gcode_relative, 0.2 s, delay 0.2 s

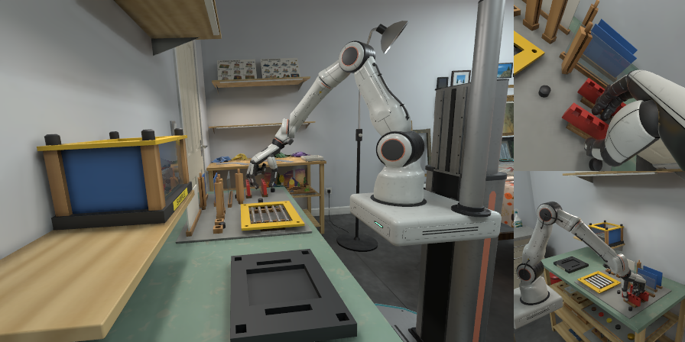R 489 -374 61, 0 0 -100, 100 -1 0, 46, tips 21 33 176, 33 100 178, 9 100 177, -14 57 94, -30 56 84. Base. Camera 599 813 342, -7 -98 -18, -100 8 -5

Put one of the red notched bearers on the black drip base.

G91 G1 X0.0 Y0.0 Z0.0 A0.0 B0.0 C0.0 S40.0
M100 (thumb) 0.2 4.3 1.0
M100 (index) 0.0 -6.0 0.6
M100 (middle) 0.0 -4.2 0.9
